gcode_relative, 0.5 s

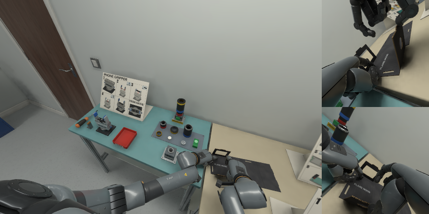R 476 -209 74, 21 -3 -98, 97 -6 21, 31, tips 17 14 109, 27 80 111, 6 44 75, -13 40 67. L 534 -121 -11, 23 -22 -95, -67 67 -32, 0, tips 35 -77 95, 30 -112 120, 6 -40 65, -13 -37 59. Base. Camera 127 28 730, 71 24 -66, 32 -95 0

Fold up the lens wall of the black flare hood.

T1 G91 G1 X33.0 Y-9.0 Z1.4 A-0.2 B0.3 C-18.4 S31.3
T1 M100 (thumb) 0.5 -1.0 0.4
T2 G91 G1 X11.9 Y3.6 Z0.2 A-0.1 B-0.2 C-13.2 S0.0
T2 M100 (index) -0.2 1.2 -0.1
M100 (base) 0.2 0.0 0.1
